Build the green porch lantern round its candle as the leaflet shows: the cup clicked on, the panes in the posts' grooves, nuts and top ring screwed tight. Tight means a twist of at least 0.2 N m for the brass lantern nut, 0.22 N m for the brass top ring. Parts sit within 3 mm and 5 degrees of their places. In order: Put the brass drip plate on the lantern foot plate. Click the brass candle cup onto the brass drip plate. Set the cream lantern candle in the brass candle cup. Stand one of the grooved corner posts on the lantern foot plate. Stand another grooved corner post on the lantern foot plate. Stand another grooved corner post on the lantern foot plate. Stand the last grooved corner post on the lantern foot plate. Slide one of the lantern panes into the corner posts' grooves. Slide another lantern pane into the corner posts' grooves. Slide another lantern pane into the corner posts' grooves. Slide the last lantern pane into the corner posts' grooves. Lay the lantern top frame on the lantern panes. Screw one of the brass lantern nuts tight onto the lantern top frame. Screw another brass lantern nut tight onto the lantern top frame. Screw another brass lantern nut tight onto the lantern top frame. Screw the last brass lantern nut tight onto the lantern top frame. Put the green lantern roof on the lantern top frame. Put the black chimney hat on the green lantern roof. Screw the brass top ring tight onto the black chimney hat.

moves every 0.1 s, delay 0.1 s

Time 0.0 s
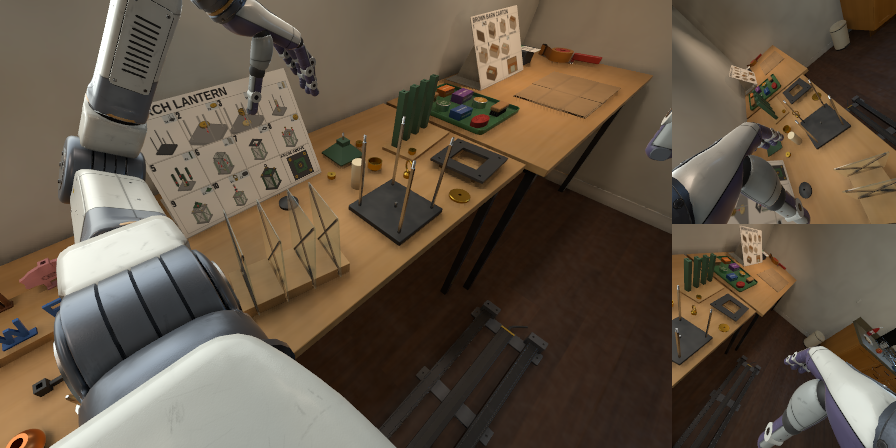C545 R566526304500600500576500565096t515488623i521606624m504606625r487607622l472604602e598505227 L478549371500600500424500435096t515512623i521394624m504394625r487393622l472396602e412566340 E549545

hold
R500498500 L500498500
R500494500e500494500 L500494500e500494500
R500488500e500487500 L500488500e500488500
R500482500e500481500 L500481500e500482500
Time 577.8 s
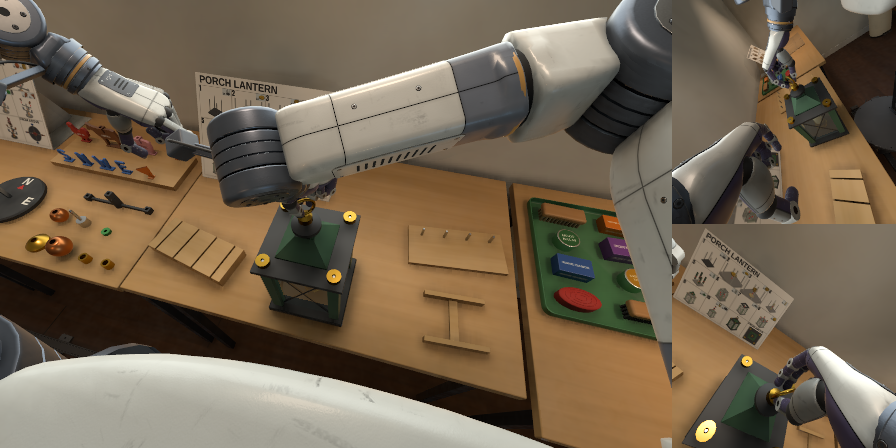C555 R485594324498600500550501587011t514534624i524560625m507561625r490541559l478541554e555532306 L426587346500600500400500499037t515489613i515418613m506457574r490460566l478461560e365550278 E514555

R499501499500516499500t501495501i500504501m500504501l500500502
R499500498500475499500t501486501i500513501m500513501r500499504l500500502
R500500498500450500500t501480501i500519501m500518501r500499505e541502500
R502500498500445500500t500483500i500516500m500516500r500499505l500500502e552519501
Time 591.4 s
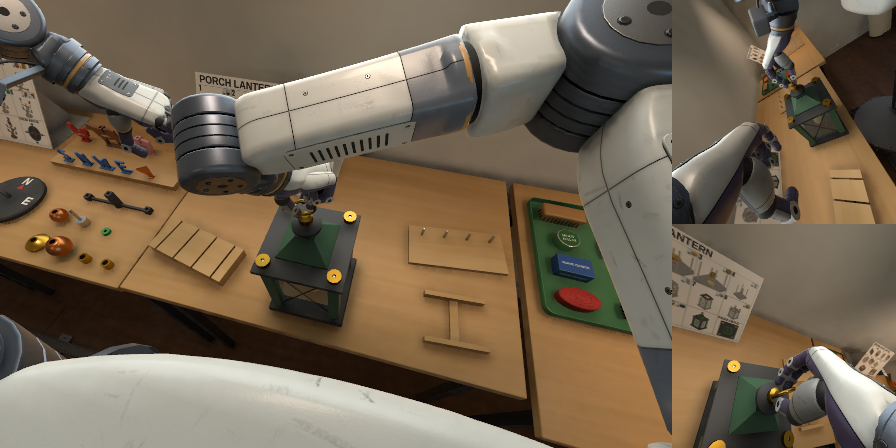C555 R485594324499600500565501576013t514533624i524562625m506560624r490541562l479540556e551530305 L426587346500600500400500499037t515489613i515418613m506457574r490460566l478461560e366551279 E514555

R502500498500452500500t501481501i500518501m500515502r500499504l500499504e539509502
R502500497500445500500t500483500i500516500m500516500e552524503
R501500498500444500500r500500502l500500502
R499500498501444500500r500500501
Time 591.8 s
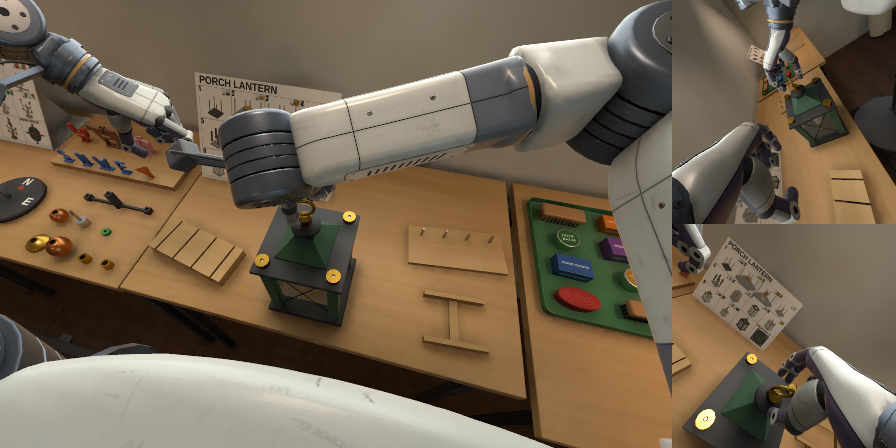C555 R485594323500600499509501600048t515515625i524579626m506577625r490540565l479539559e562534306 L426587346500600500400500499037t515489613i515418613m506457574r490460566l478461560e365551279 E514555

R499500498501445501500
R500500498500444501500
R502500499500448501500e537508488
R502499500500453502500
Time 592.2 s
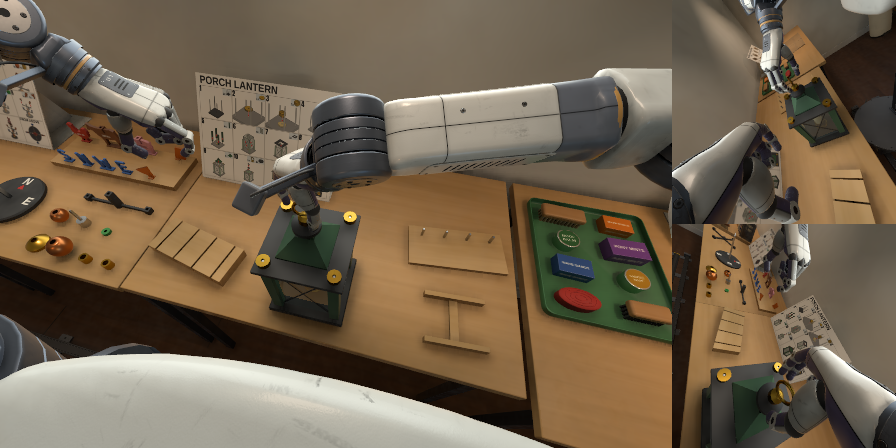C555 R485594322501600500430501571054t515512624i524581625m506581625r490540566l478539560e586540301 L426587346500600500400500499037t515489613i515418613m506457574r490460566l478461560e365551279 E514555

R501499500500456501500
R501499500500458501500
R501500500500458501500
R502500500500456501500e492521505 Le500499500
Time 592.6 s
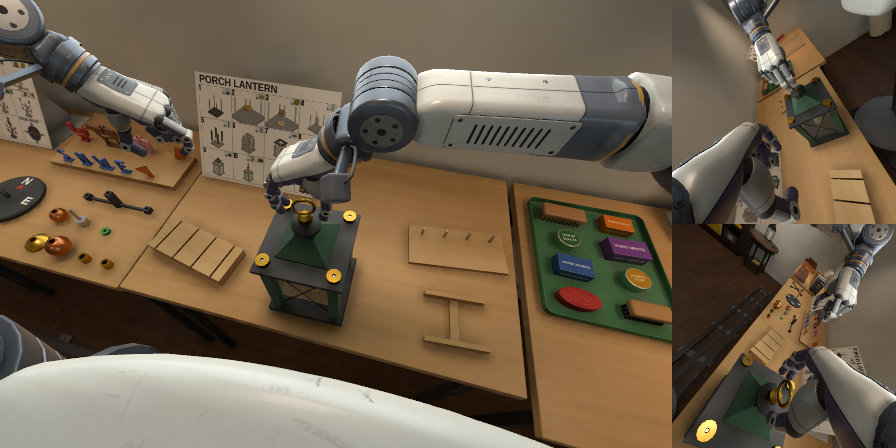C555 R486594322500600500403500525054t515512624i524581625m506581625r490540566l478539560e590543300 L426587346500600500400500499037t515489613i515418613m506457574r490460566l478461560e365551279 E514555

R502500500500454501500
R501500501500451500500
R500501501500448500500e463517512
R500500501500446500500
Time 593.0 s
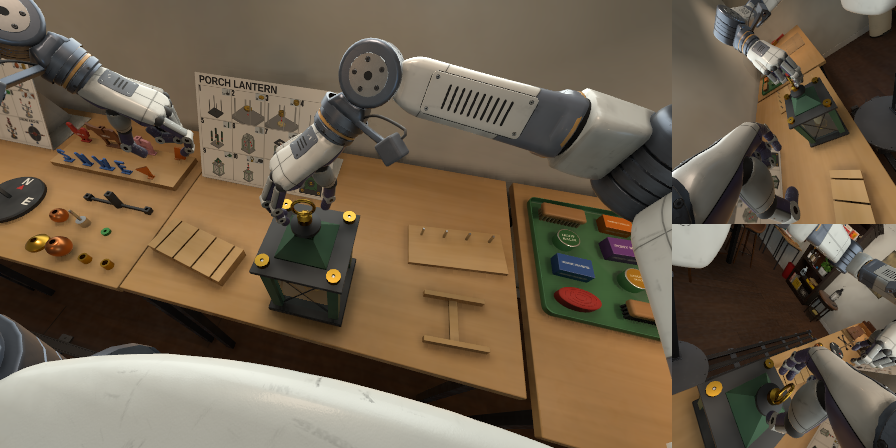C555 R486594322500600500409500459054t515512624i524581625m506581625r490540566l478539560e583553303 L426587346500600500400500499037t515489613i515418613m506457574r490460566l478461560e365551279 E514555

R501500501501445500500e452495511
R501500501501460500500t500511500i500490500m500491500e465486507
R500500500500501499500t500513500i500488500m500488500
R500500499500537499500t500513500i500488500m500489500e533493494
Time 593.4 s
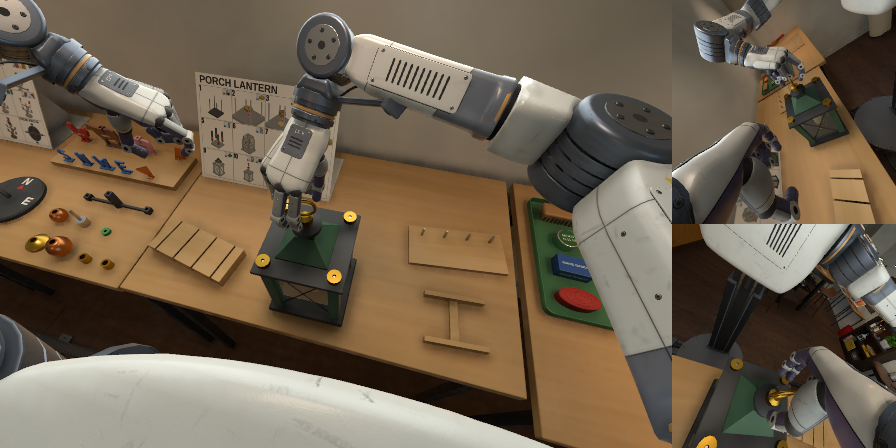C555 R487594322499600500449499414044t515517624i524577625m506576625r490540566l478539560e567553307 L426587346500600500400500499037t515489613i515418613m506457574r490460566l478461560e366551278 E514555

R502500499500553499500t500510500i500488500m500489500
R501499499500555500500t500501500i500499500m500499500e545484487
R498500498500553501500t502510497i499496498m500496498r500500498l501500498e538474486
R497500499500549501500t504521493i498492497m499491496r500500497e525460487
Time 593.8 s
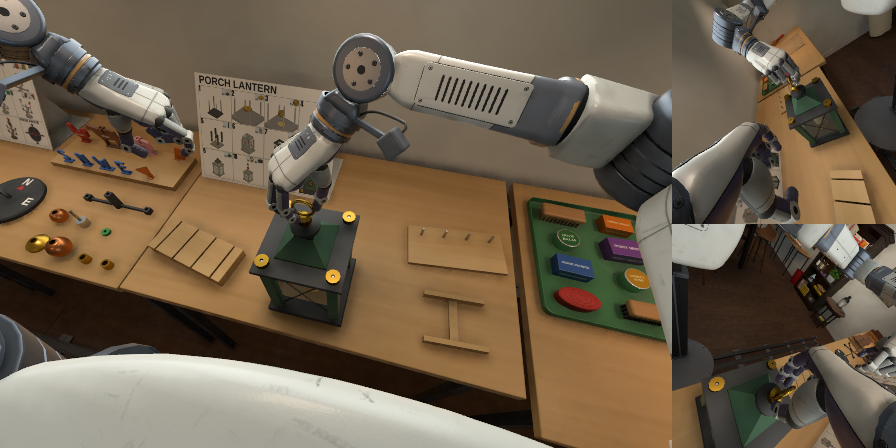C555 R486594322500600500405500469025t514526624i524566625m506568625r490540566l478539560e581549303 L426587346500600500400500499037t515489613i515418613m506457574r490460566l478461560e365551279 E514555

R497499499500543501500t505530488i498486495m499486494l501500497
R498498499500538501500t503524490i499490497r500500497e502455490
R498499499500535501500t502515494i499492498m500491498r500500497l500500498
R498500500500535500500t501505500i500495500m500497501r500500497l500500498e492471495
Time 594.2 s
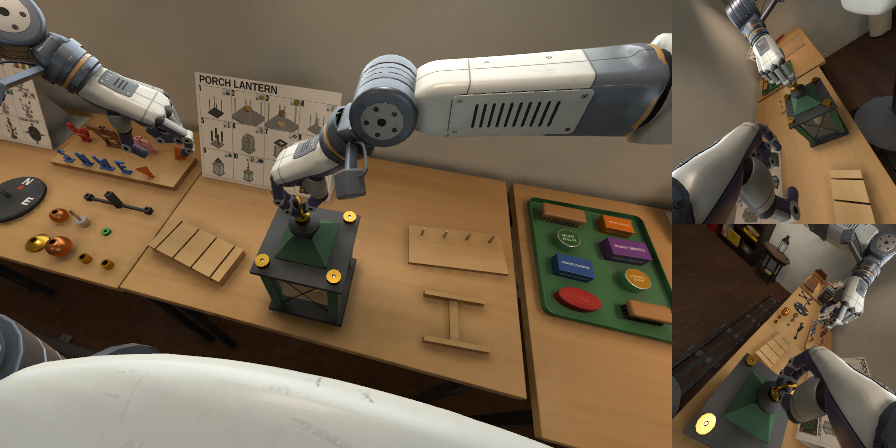C555 R486594322499600500404500528000t516548617i522556622m506556620r490540562l479539556e588532299 L426587346500600500400500499037t515489613i515418613m506457574r490460566l478461560e365551279 E514555

R498500500500535500500t502505499i499494499m500497500r500500497l500500498e493497502
R498500500500536500500t502505499i500495499m500498500r500500497l501501498e493518508
R498500502500542500500t501498501i500499500m500501501l500501498e484525513
R498500503500549499500t500494503i500502501m500503502r500501498l500501498
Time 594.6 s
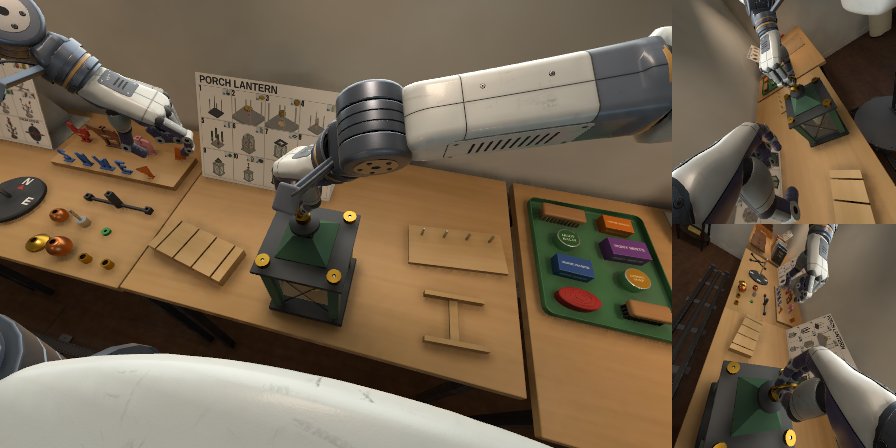C555 R485594322499600499429500571000t516547619i523555623m506554622r490540559l479540554e586528299 L426587346500600500400500499037t515489613i515418613m506457574r490460566l478461560e365550279 E514555

R498499503500554499500t500492503i500503501m500505502l500501498
R498499503501556499500t500492503i500504501r499501499
R498499503501556499500t501494502i501503501m500505502r499502500l500500501e448509511
R500500503500556499500i501503501r500501502
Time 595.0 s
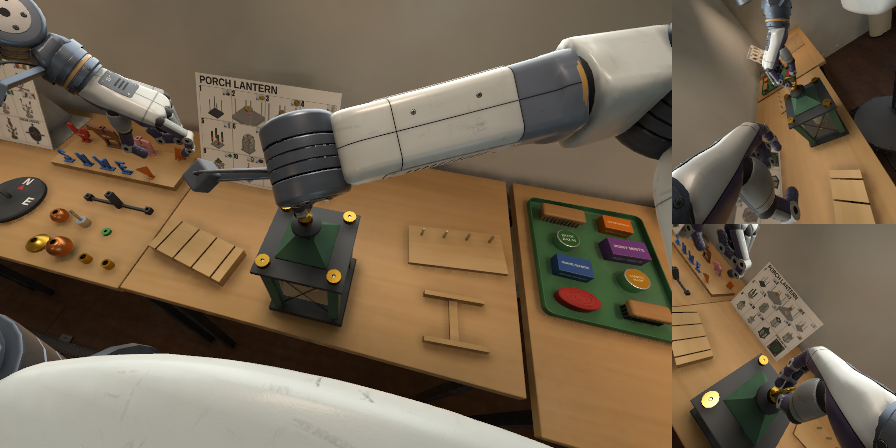C555 R485594323498600500508500600006t513537623i523559624m506558623r490541557l479541552e566532305 L426587346500600500400500499037t515489613i515418613m506457574r490460566l478461560e366551279 E514555

R501501502499556499500t502496501r500500503l500499503e450506504
R502500502499554499500m500503501l501499502
R501500500500524498500t502495501i500503500m500506502r500500502l501499502
R500501499500482499500t501487501i500511501m500514502r500500503l501499502
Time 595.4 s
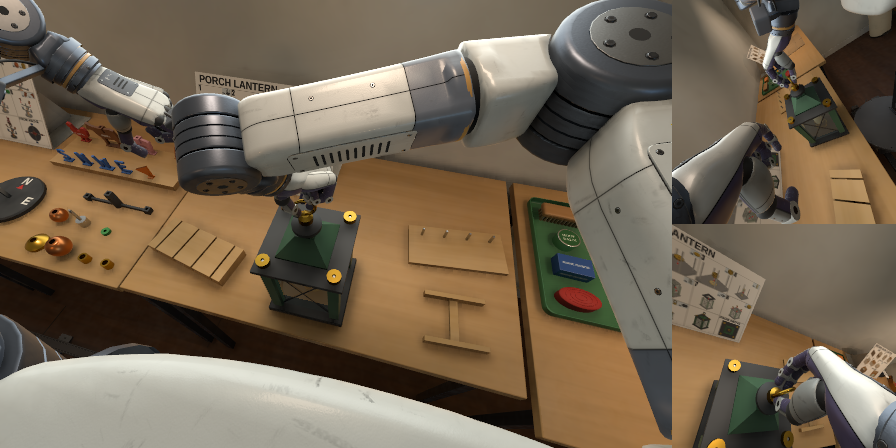C555 R485594324498600500567501575010t514534624i524561625m506559624r490541560l479540555e552534306 L426587346500600500400500499037t515489613i515418613m506457574r490460566l478461560e366551279 E514555

R502500499500454500500t501481501i500518501m500518502r500500504l500499504
R502500498500445500500t500482500i500517500m500517500r500501503e548505499
R501499497501444500500r500500502
R499500497501444501500r500500502l500500501
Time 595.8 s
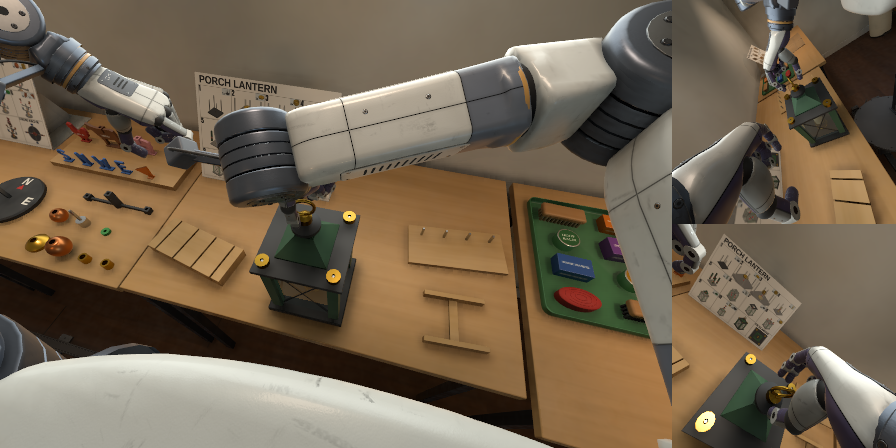C555 R485594323500600499512501599048t515516625i524579626m506578625r490542564l479539558e562534306 L426587346500600500400500499037t515489613i515418613m506457574r490460566l478461560e365551279 E514555

R499499498501459501500l500500501
R500499500501480501500r500499501
Rr500499501
hold
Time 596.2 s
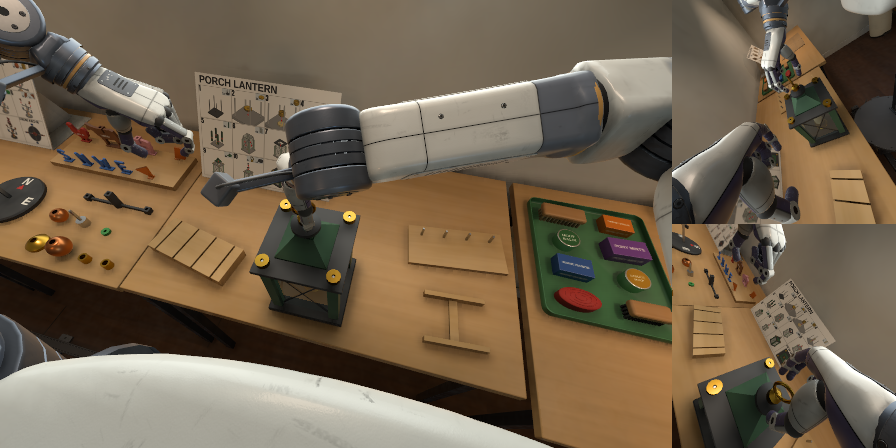C555 R485594323499600500466499594054t515512624i524581625m506581625r490541566l478539559e577537304 L426587346500600500400500499037t515489613i515418613m506457574r490460566l478461560e365551279 E514555

hold
R500501499499478500500
R501501498499457500500
R503500499500452500500e530498489
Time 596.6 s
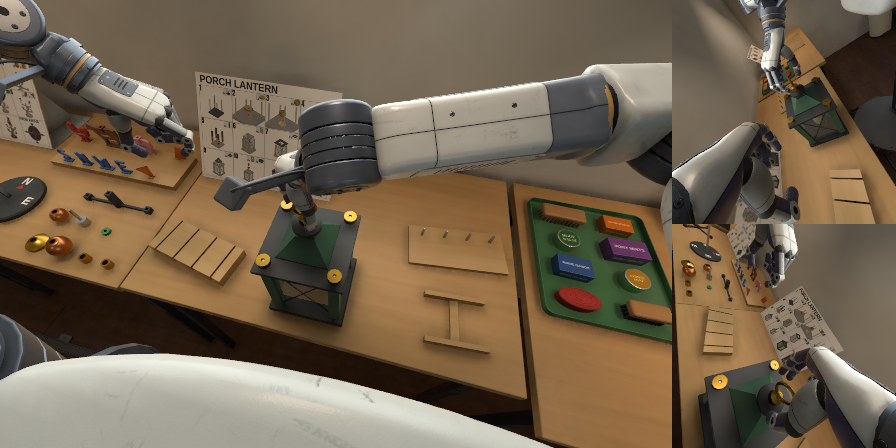C555 R485594322500600499440501580054t515512624i524581625m506581625r490540566l478539560e584540302 L426587346500600500400500499037t515489613i515418613m506457574r490460566l478461560e366551279 E514555

R503499499501457501500e519480489
R501498500501460501500e512483492
R500499500500460501500
R500500500500460501500
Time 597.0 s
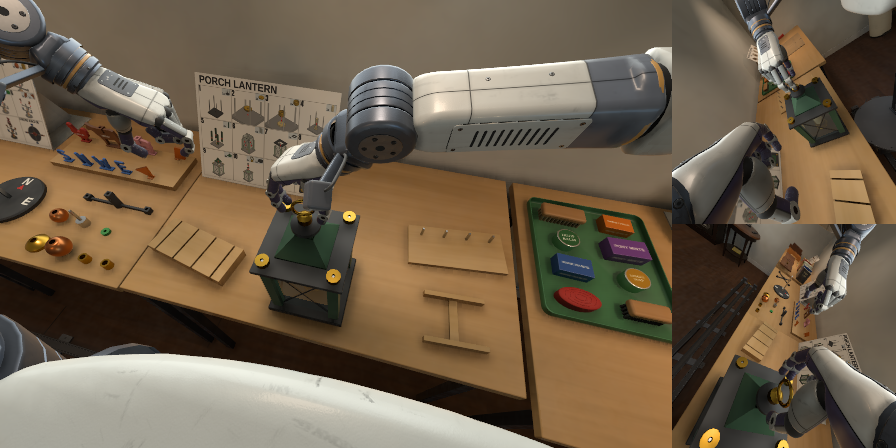C555 R486594322500600500408500539054t515512624i524581625m506581625r490540566l478539560e589535299 L426587346500600500400500499037t515489613i515418613m506457574r490460566l478461560e365551279 E514555

R502500501500459501500
R503500501500456500500
R502500500500452500500
R500500500500448500500e467521512
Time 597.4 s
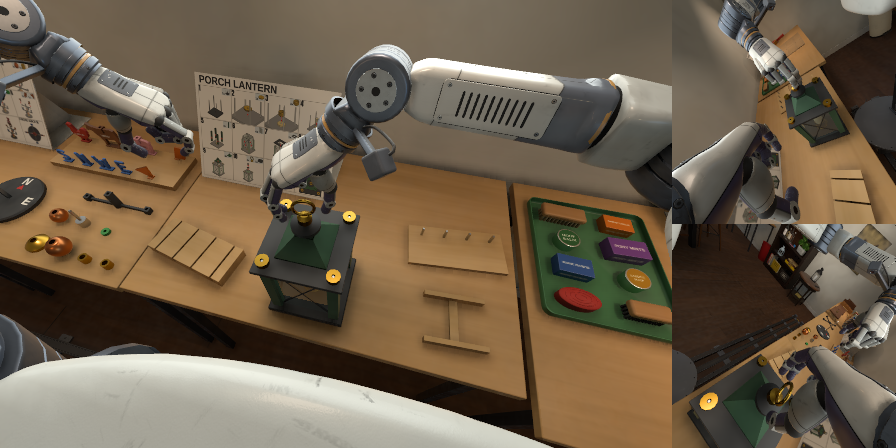C555 R486594322500600500402500480054t515512624i524581625m506581625r490540566l478539560e587546301 L426587346500600500400500499037t515489613i515418613m506457574r490460566l478461560e365551279 E514555

R500500501501445500500
R501500502501444500500e451500512
R501500501500454500500t500508500i500493500m500493500e458489509
R500500500500493499500t500512500i500488500m500488500
